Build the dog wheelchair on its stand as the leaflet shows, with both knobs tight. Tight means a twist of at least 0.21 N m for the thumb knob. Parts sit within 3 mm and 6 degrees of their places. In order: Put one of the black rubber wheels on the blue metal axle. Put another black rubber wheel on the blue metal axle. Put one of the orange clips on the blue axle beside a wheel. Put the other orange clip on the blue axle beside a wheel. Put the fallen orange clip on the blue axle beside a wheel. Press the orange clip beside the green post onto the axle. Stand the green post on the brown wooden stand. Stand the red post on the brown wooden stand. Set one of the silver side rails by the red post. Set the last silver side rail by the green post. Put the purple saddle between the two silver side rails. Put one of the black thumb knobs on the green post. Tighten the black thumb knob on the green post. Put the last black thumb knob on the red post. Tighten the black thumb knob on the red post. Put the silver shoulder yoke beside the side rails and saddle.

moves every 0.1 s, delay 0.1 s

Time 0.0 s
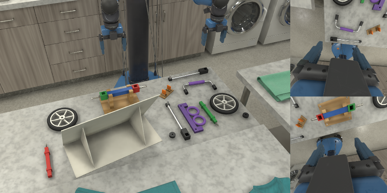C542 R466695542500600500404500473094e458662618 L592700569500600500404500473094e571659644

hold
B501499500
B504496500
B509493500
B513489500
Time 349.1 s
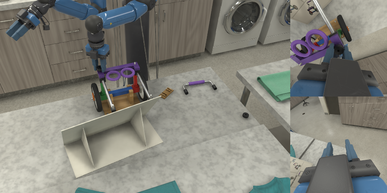C542 R358664523439543433426500567040e441677615 L452704516501600499408501540029e505647576

L500501499500541500500
L500501500500541500500
L500501500499541500500
L500501500499541500500
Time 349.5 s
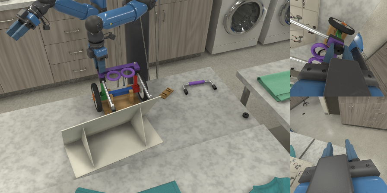C542 R358664523439542433426500567040e441677615 L452704516500600499450501586029e505647576

L500501500500541500500
L500501500500541500500
L500501500500541500500
L500501500499541499500
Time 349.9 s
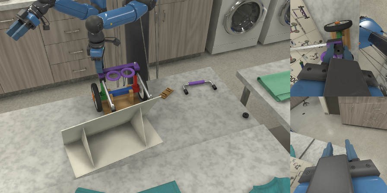C542 R358664523439543433426500567040e441677615 L452704516500600499511501599029e505647576

L499501500499541499500
L500501500500541500500
L500501500500541500500
L500501500500541500500
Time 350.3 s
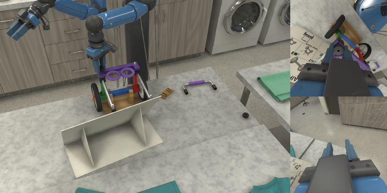C542 R358664523439542433426500567040e441677615 L452704516500600499567501574029e505647576

L500501500500541500500
L500501501499541500500
L500501501499540500500
L500501500500537499500
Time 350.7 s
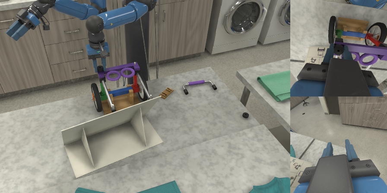C542 R358664523439543433426500567040e441677615 L452704516499600499598501520029e505648577

L500501500500533499500
L500501500500526500500
L500501500500519500500
L500501500500511500500
